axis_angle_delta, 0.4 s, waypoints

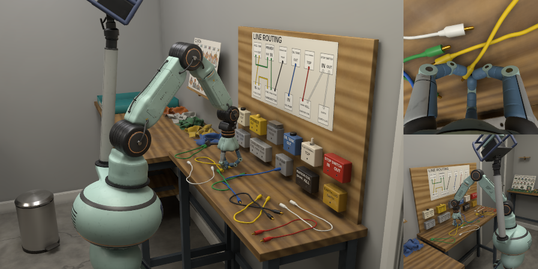R 430 147 2, 0 0 -100, 81 58 0, 9, tips 0 -16 132, 8 7 128, -8 7 128. Base. Camera -287 -1497 714, 33 90 -29, 94 -35 -2

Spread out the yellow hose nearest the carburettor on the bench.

position: 0.2 0.5 2.5; rotation: 0.01 -0.32 -0.95 0.3; gripper: 0.0; thumb: 0.0 0.8 -0.4; index: -0.3 -0.5 -0.2; middle: 0.3 -0.5 -0.2
base: 0.0 0.0 0.0
